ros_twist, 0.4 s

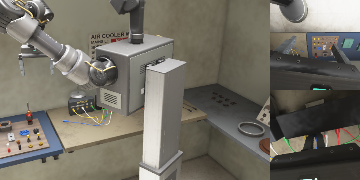R 560 -350 53, 19 -9 -98, -45 -89 -1, 11. L 360 302 505, 0 0 -100, 64 77 0, 110. Base. Camera -737 1063 969, 55 -74 -39, -80 -60 2

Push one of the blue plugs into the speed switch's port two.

right_twist: {linear: {x: 0.001, y: 0.000, z: -0.001}, angular: {x: -0.01, y: 0.00, z: 0.00}}
right_gripper: {position: 0.026}
left_twist: {linear: {x: 0.000, y: 0.000, z: 0.000}, angular: {x: 0.00, y: 0.00, z: 0.00}}
left_gripper: {position: 0.110}
cmd_vel: {linear: {x: -0.001, y: 0.000}, angular: {z: 0.000}}
